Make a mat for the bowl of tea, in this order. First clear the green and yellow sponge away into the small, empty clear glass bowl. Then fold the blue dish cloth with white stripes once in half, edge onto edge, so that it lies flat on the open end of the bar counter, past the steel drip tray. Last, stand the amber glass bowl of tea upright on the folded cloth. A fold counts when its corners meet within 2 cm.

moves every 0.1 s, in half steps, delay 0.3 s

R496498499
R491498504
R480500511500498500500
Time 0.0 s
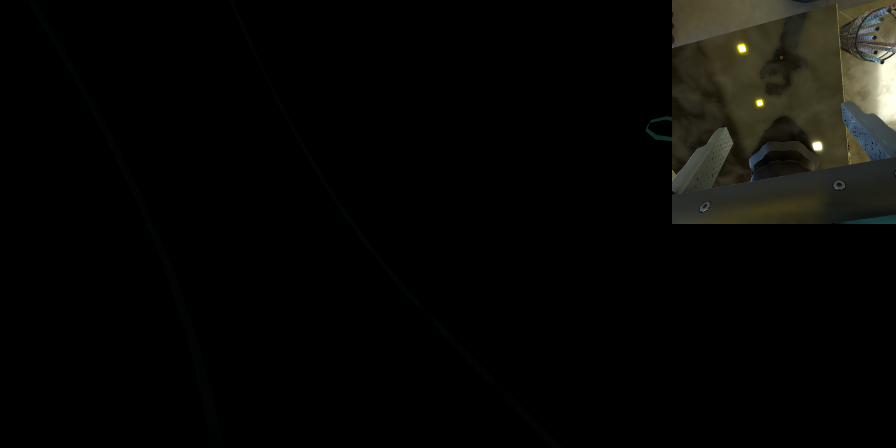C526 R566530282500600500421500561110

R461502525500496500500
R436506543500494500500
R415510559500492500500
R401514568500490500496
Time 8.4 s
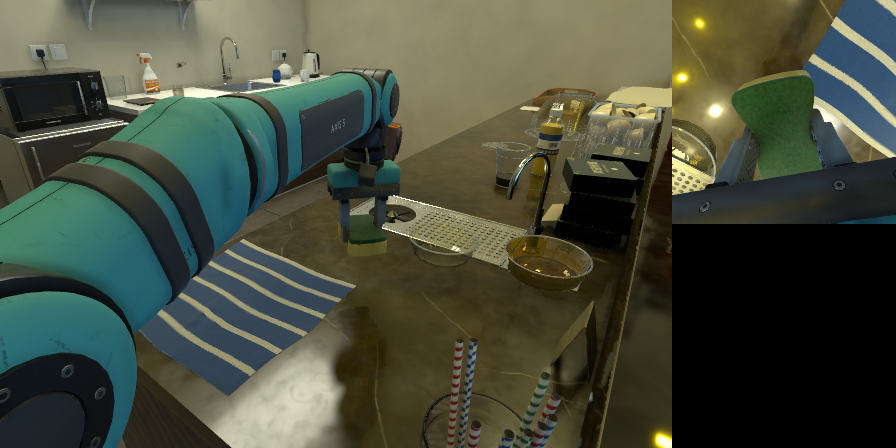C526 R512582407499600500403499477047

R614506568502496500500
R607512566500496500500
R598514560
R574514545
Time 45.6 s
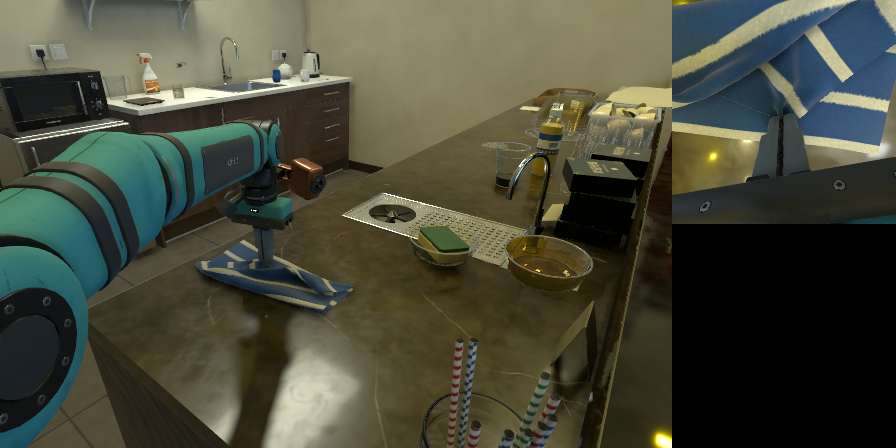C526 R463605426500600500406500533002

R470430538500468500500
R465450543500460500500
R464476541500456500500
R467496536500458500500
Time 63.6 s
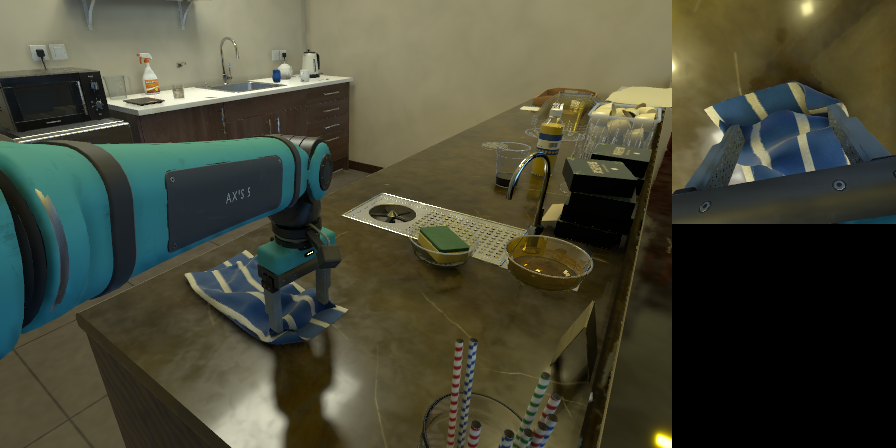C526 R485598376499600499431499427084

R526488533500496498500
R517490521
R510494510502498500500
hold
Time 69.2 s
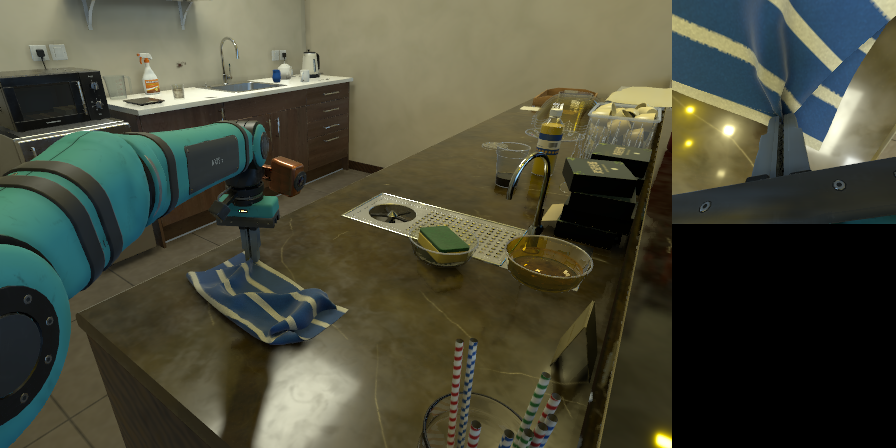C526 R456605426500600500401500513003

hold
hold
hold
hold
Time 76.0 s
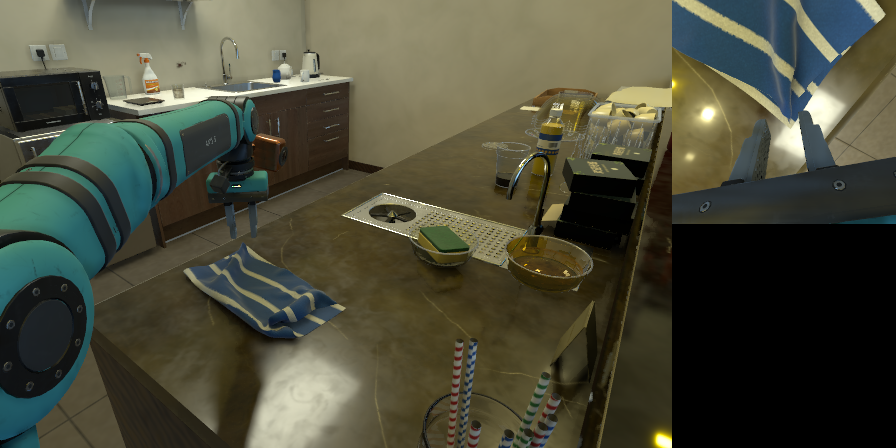C526 R451595433500600500401500488030

R503496495500496500500
hold
hold
hold
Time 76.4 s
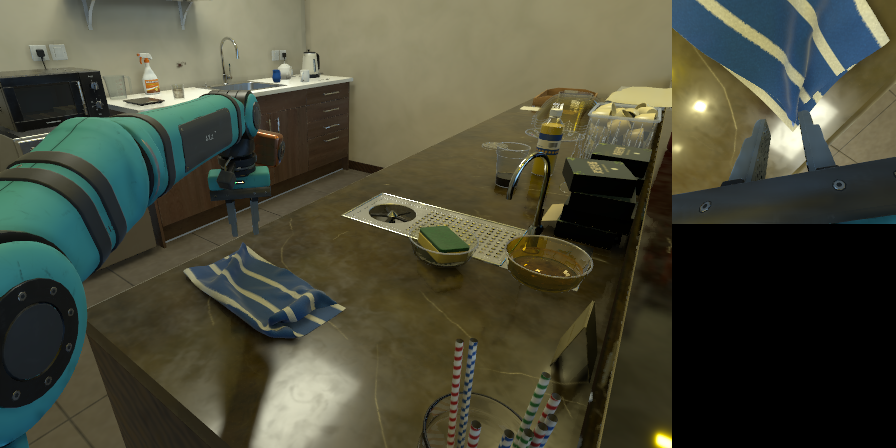C526 R453593431500600500402500478030

R496502493500502500492
R493512487500504500470
R487526480500508500500
R484538477502508500500
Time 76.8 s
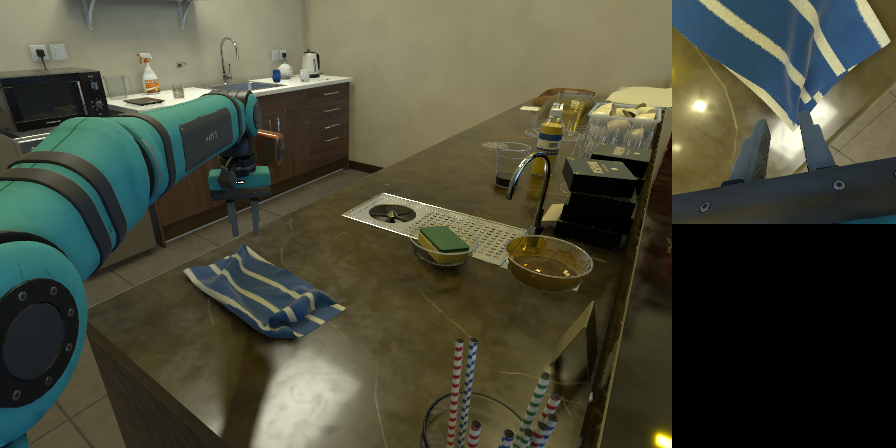C526 R453593431500600500402500478030

R485548481500506500500
R490550494500504500500
R496538511500502500500
R500522525
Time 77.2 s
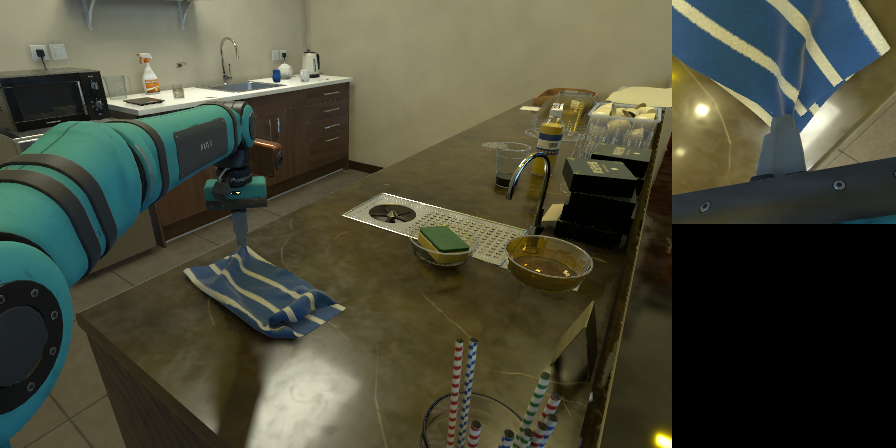C526 R451598429500600500402500482000

R499504531
R499498533
R498500529
R501502522
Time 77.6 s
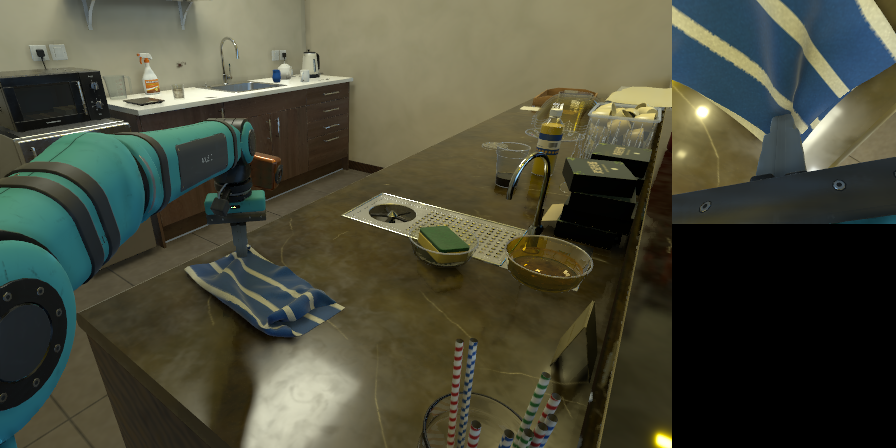C526 R450605431500600500401500483000

R501500512
hold
hold
hold
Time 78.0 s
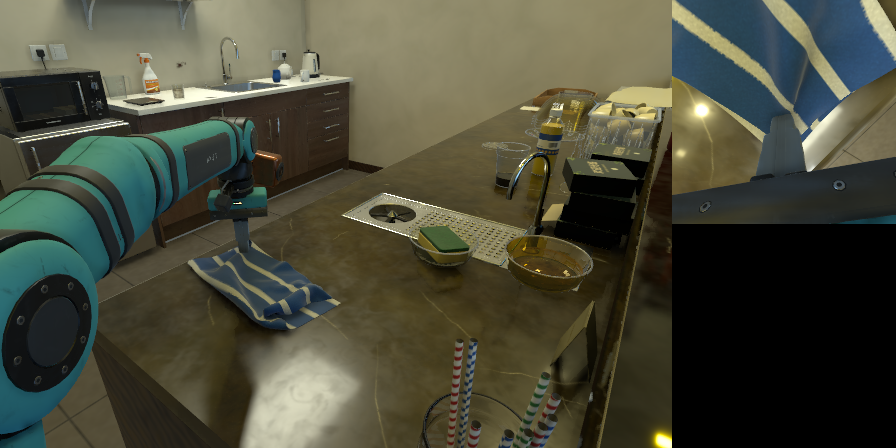C526 R450605436500600500401500483000

R500486498500500500510
R501468496
R506438490500494500500
R514418480500488500506
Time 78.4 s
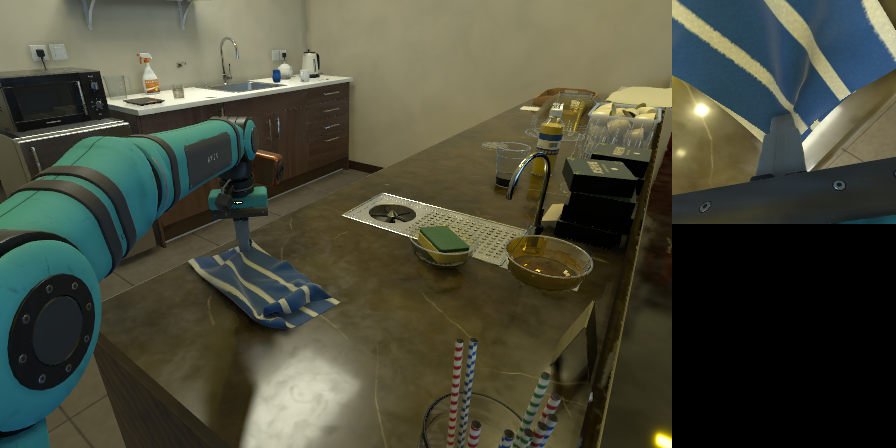C526 R450605436500600500401500483000

R529426467500476500500
R541452454500464500504
R551476443500456500500
R554488440500454500504
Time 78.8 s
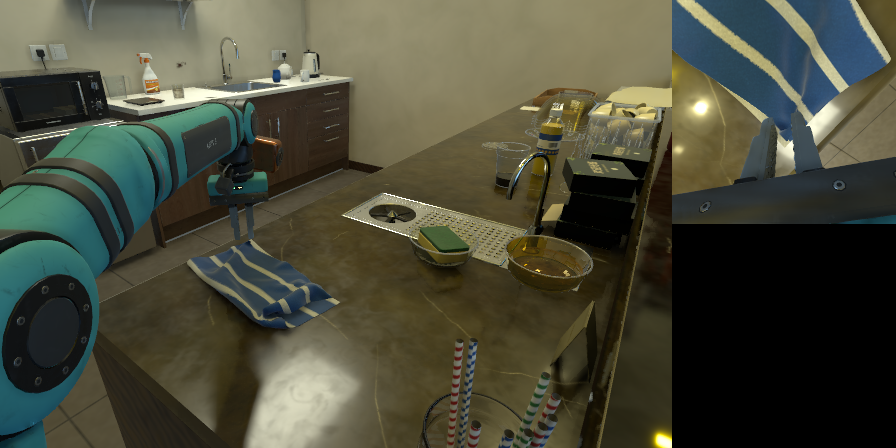C526 R451595435500600500402500479016

R554494438500454500500
R554496440500454500504
R554494440500452500500
R554494440500452500505
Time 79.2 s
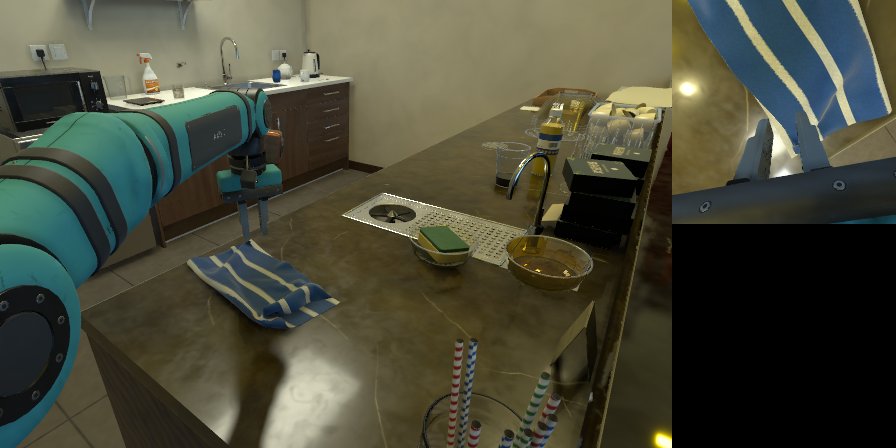C526 R460591426500600500411500455024

R554494438500454500500
R554494438500454500504
R554494440500454500500
R554496440500454500504
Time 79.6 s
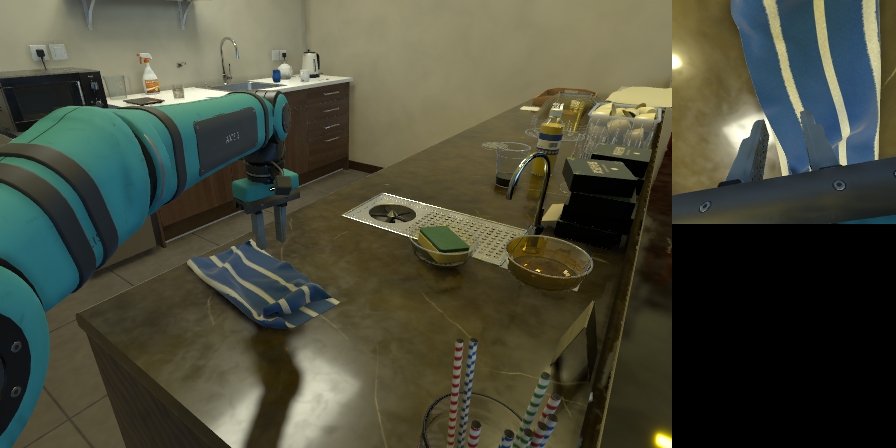C526 R469591416500600500428500431033

R554494440500454500500
R554494438500454500504
R554494440500454500500
R552496441500454500504
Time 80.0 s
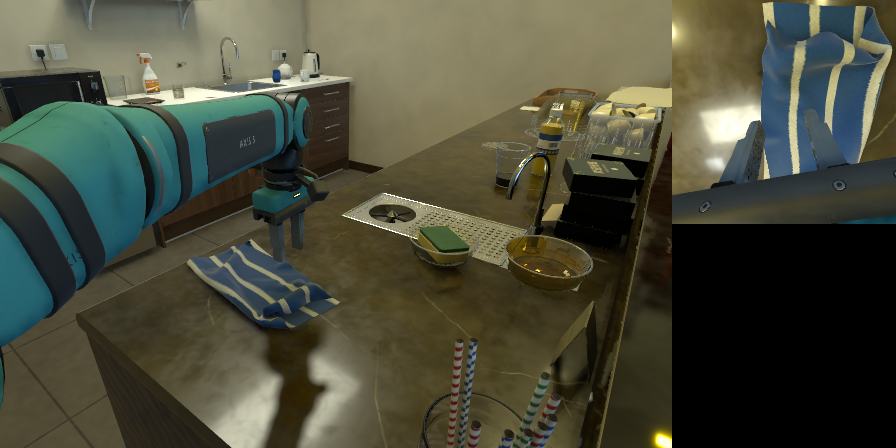C526 R478591406500600500450500414041

R551498443500456500500
R546498448500460498500
R536504459498470498500
R522510472498480498500
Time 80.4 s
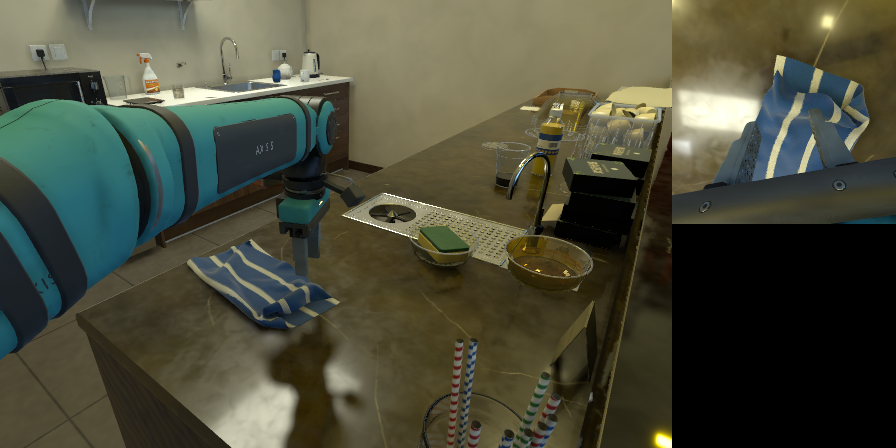C526 R488591396500600501476501403049

R511508485
R505502493500496500500
hold
hold
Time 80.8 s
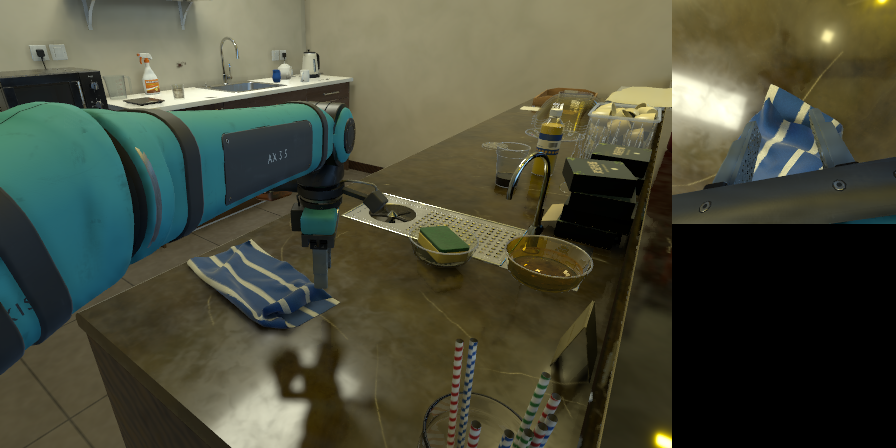C526 R493592389500600500493500400049

hold
R490500500500500500503
R477502505500498500507
R452506513
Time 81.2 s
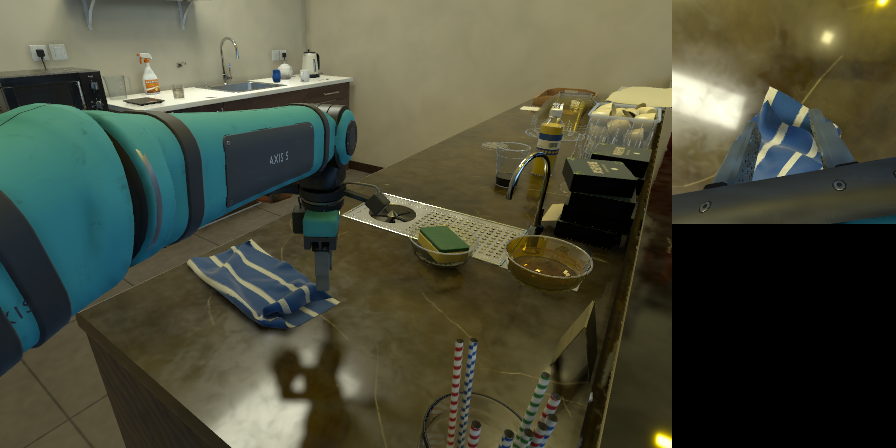C526 R494592389500600500494500400049

R433508520500496500511
R421516522498494500500
R427524521
R450538514500496502500
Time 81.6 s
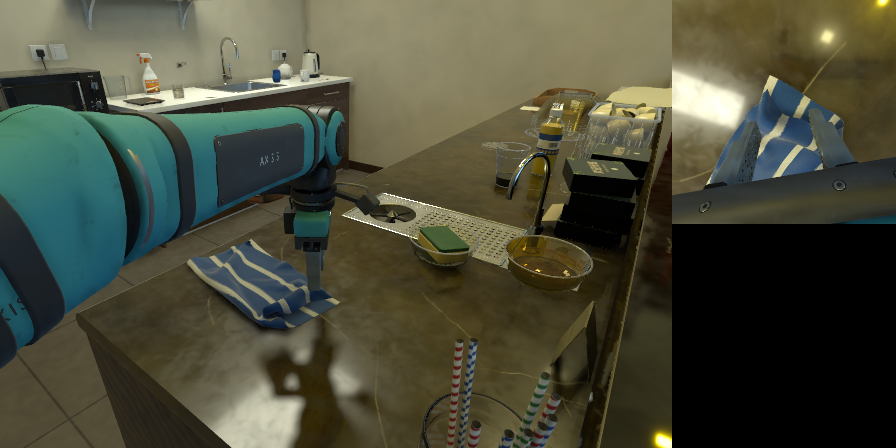C526 R489593391500600500495500400057

R475548506
R494546499
R500536498
R500526498
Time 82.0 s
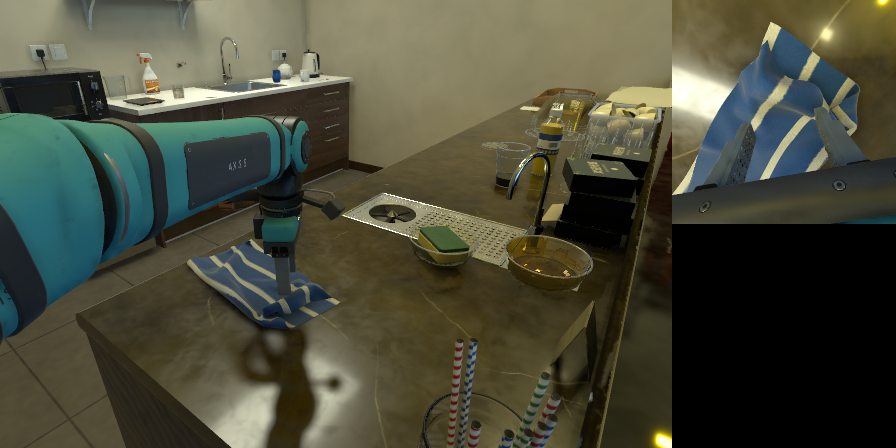C526 R477598394500600499498499400060

R499518496500500500510
R499510494
R499504488500502500514
R501504485
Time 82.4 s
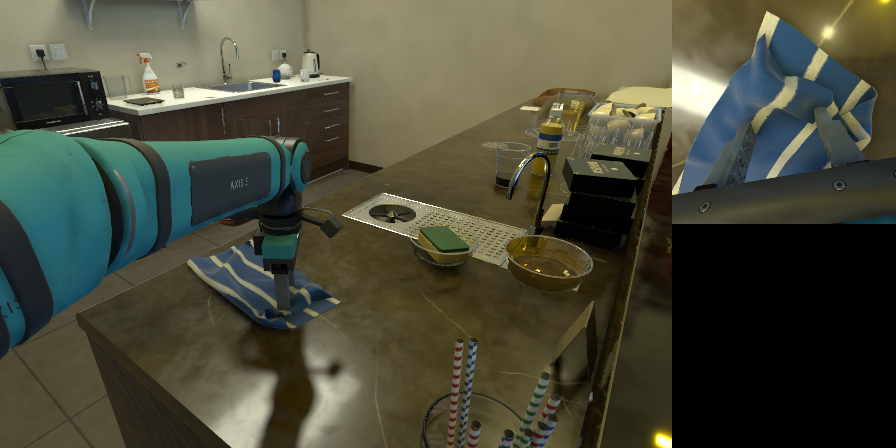C526 R477605394500600499498499400060

R500504484500502500510
R500504484
R500504482500502500511
R500504482
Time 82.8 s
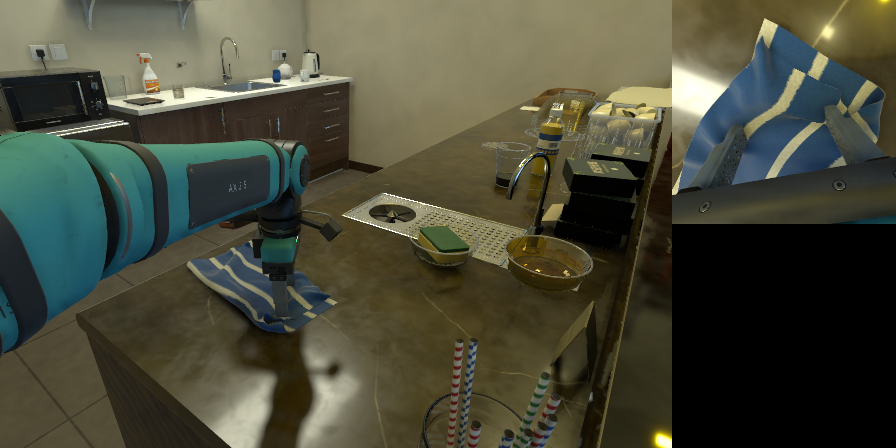C526 R477605393500600499498499400087

R500504482500502500510
R500504484
R500504484
hold
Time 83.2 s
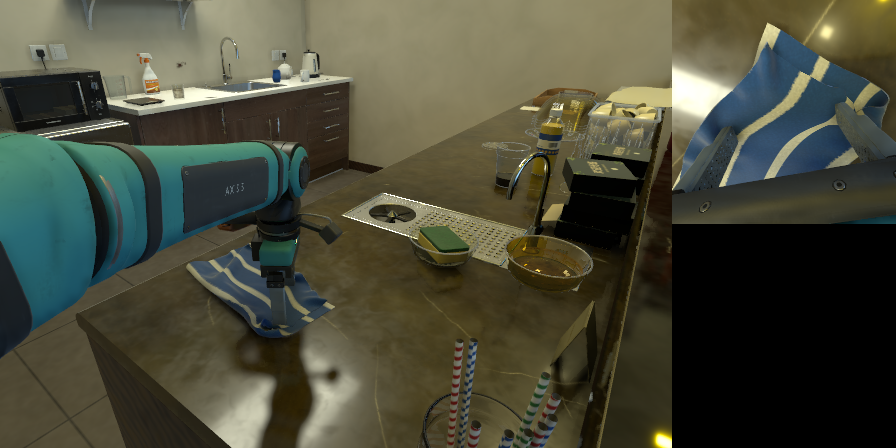C526 R477605391500600499497499400107

hold
hold
hold
R499496496500500500497
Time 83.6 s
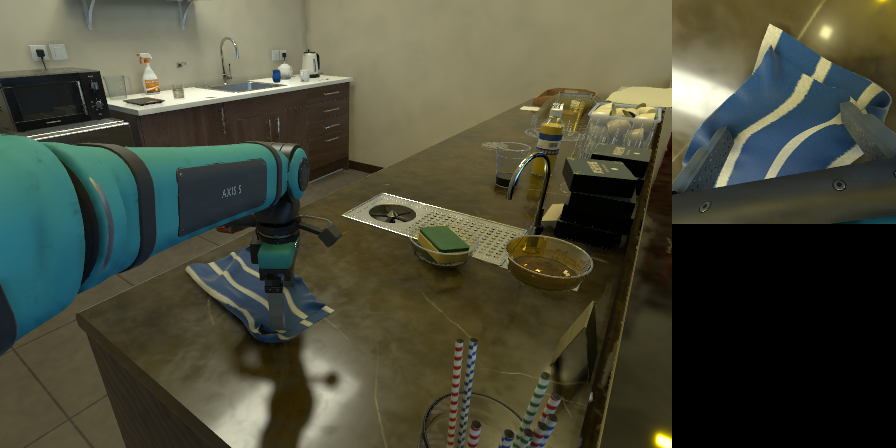C526 R477605389500600499496499400107

R499488494
R501472496500500500497
R503454495500500500490
R514440499502502500480
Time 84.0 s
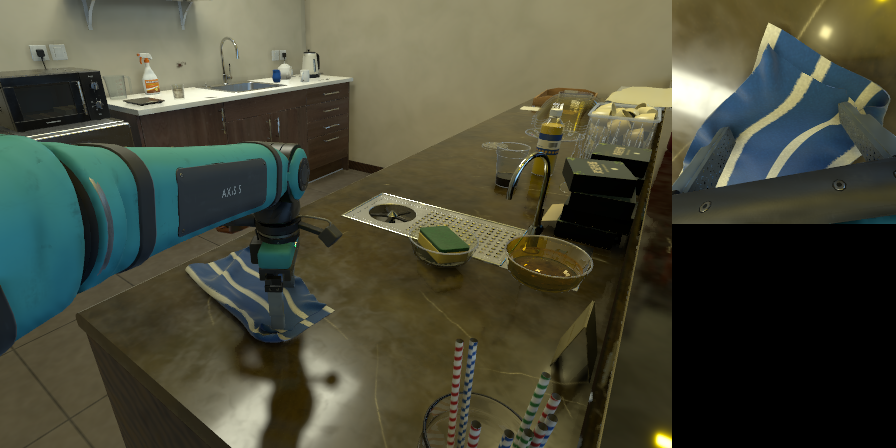C526 R476605389500600499496499400104

R527436502502502500463
R542450503502504500500
R546468504500504500490
R538484504
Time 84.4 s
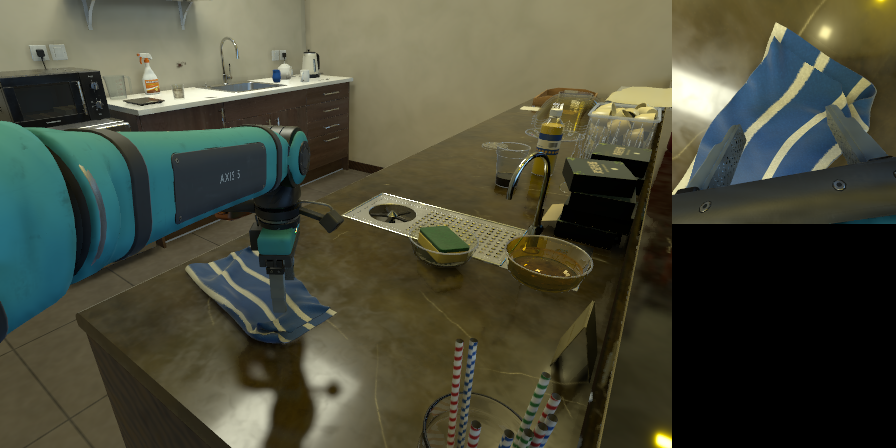C526 R478598389500600499496499400071

R527490502
R512494499502500500500
hold
hold
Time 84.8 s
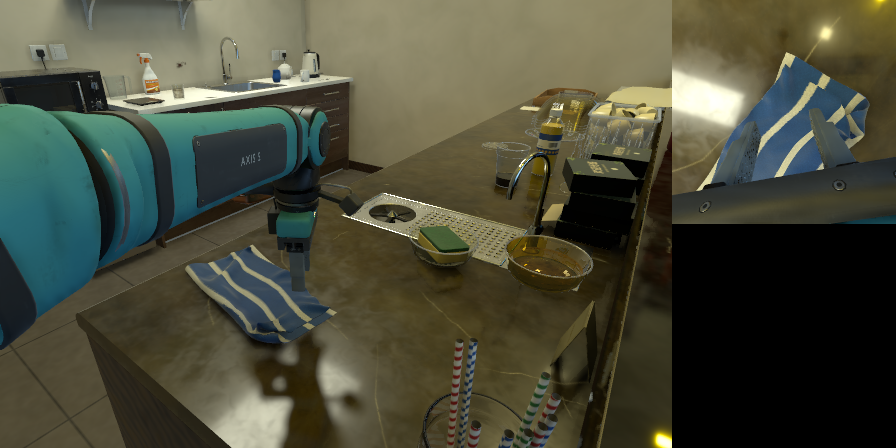C526 R485593390500600500494500400050

R502498498500500500500
hold
hold
R503496497500504500500
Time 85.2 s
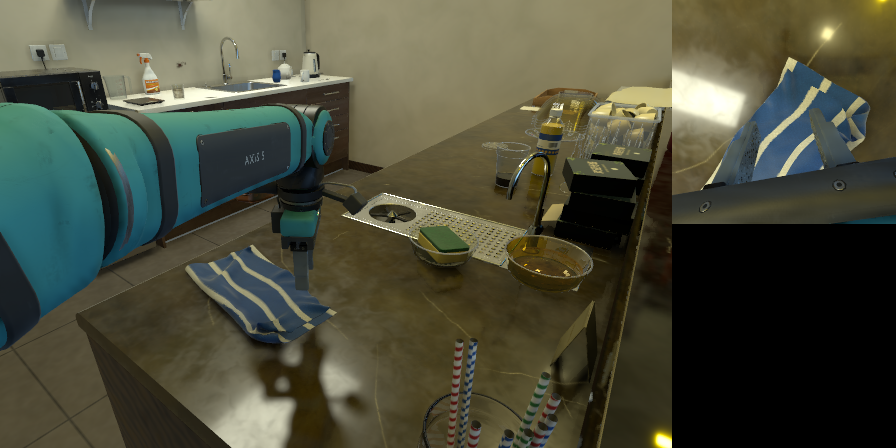C526 R486592390500600500494500400050

R505494497500510500500
R514494499500522500500
R520492497500530500500
R526490498500540500500
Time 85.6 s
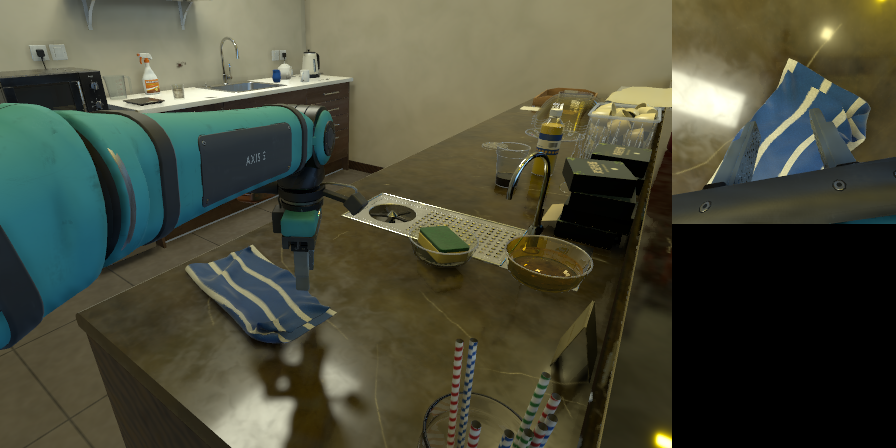C526 R486592390500600500493500400050

R528488498500544500500
R529490500500546500500
R529490500500546500500
R531490499502546500500
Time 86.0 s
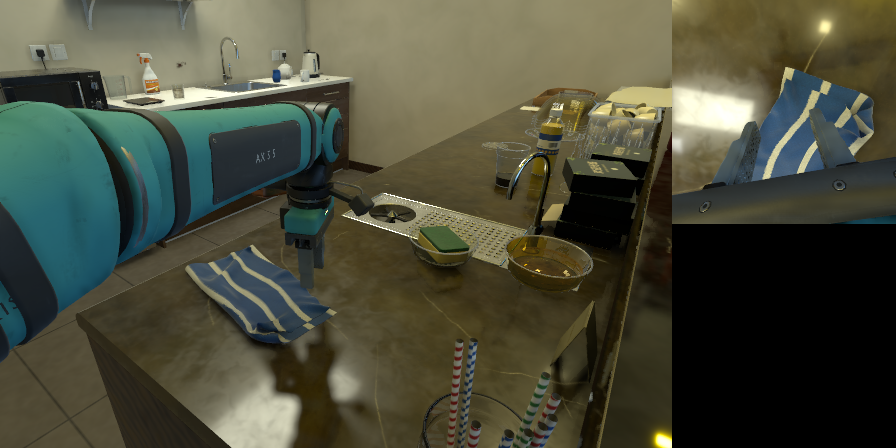C526 R490591390500600500474500403050

R531488499502546500500
R530488497502546500500
R529488500500546500500
R531490499500546500500
